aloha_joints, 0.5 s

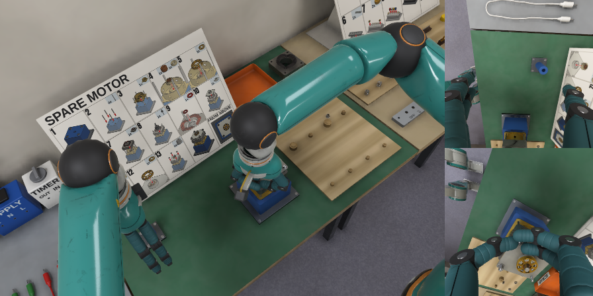R joints 135 41 -80 89 105 -96 59, 498 -3 126, 5 -9 -99, 95 31 2, 0, tips 0 -9 130, 12 1 127, -12 10 132. L joints 132 64 -82 73 -73 101 25, 596 225 172, 0 0 -100, 97 -25 0, 126, tips 0 76 146, 12 -74 147, -12 -74 147. Torso joints 356. Base. Camera 277 262 778, 44 -36 -82, -75 -65 -11
[2.299, 1.115, -1.428, 1.283, -1.279, 1.763, 0.440, 1.00, 0.000, 0.076, 0.146, 0.012, -0.074, 0.147, -0.012, -0.074, 0.147, 2.348, 0.715, -1.400, 1.559, 1.833, -1.674, 1.036, 0.00, 0.000, -0.009, 0.130, 0.012, 0.001, 0.127, -0.012, 0.010, 0.132, 0.356, 0.000, 0.000, 0.000]

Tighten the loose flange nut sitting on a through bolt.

[2.299, 1.114, -1.428, 1.282, -1.279, 1.763, 0.440, 1.00, 0.000, 0.076, 0.146, 0.012, -0.074, 0.147, -0.012, -0.074, 0.147, 2.360, 0.712, -1.418, 1.546, 1.840, -1.666, 1.401, 0.00, 0.000, -0.011, 0.130, 0.012, 0.003, 0.127, -0.012, 0.011, 0.132, 0.356, 0.000, 0.000, 0.000]
